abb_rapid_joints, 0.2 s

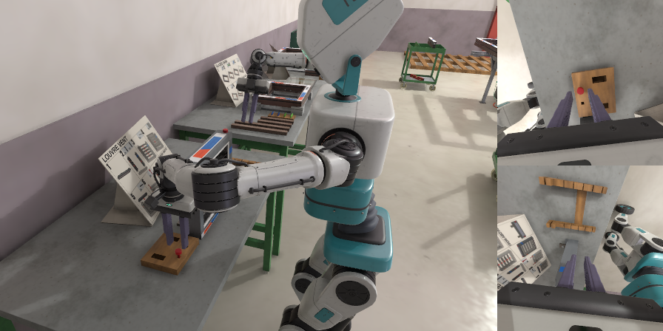R joints 129 68 -122 96 -50 81 -67, 441 -293 281, 1 48 -88, -100 1 0, 20. L joints 98 50 -114 98 93 -72 -44, 474 277 85, 0 0 -100, 100 -1 0, 38. Torso joints 349. Base. Camera 47 966 772, 26 -84 -47, -95 -30 2
T_ROB_R: MoveAbsJ [128.6,68.3,-121.9,96.2,-50.2,81.0,-66.5], vmax, fine, tool0;
T_ROB_R: g_MoveTo 20.3;
T_ROB_L: MoveAbsJ [98.4,50.1,-114.2,97.8,93.1,-71.8,-44.4], vmax, fine, tool0;
T_ROB_L: g_MoveTo 38.1;
Set_torso [349.4];
Set_base [0.0,0.0,0.0];

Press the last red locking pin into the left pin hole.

T_ROB_R: MoveAbsJ [128.6,68.2,-121.8,96.1,-50.2,81.1,-66.5], vmax, fine, tool0;
T_ROB_L: MoveAbsJ [97.7,50.1,-114.4,97.7,92.4,-70.9,-44.3], vmax, fine, tool0;
Set_base [0.1,0.0,0.0];
